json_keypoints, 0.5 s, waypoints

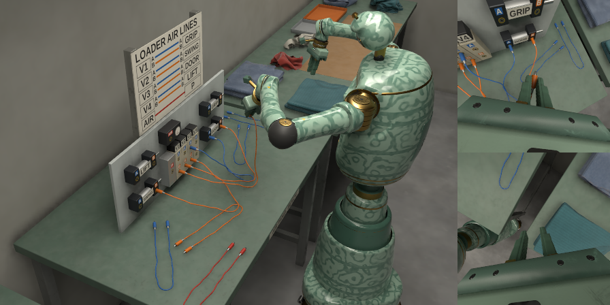R 400 -336 225, 15 15 -98, 71 -71 0, 26. L 475 193 250, 46 -33 -82, -57 -82 1, 11. Base. Camera -201 1751 1234, 36 -74 -57, -89 -45 1
{"right": {"points": [382.3, -353.7, 342.0, 383.8, -320.1, 224.6, 416.1, -352.2, 224.7]}, "left": {"points": [419.5, 233.5, 348.3, 466.0, 180.9, 249.8, 483.5, 206.1, 249.3]}, "base": [0.0, 0.0, 0.000]}

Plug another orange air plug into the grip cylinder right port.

{"right": {"points": [382.0, -354.1, 341.9, 383.5, -320.2, 224.6, 415.8, -352.4, 224.6]}, "left": {"points": [505.5, 141.2, 367.5, 573.4, 124.6, 269.1, 574.4, 151.7, 268.9]}, "base": [0.2, 0.0, 0.000]}
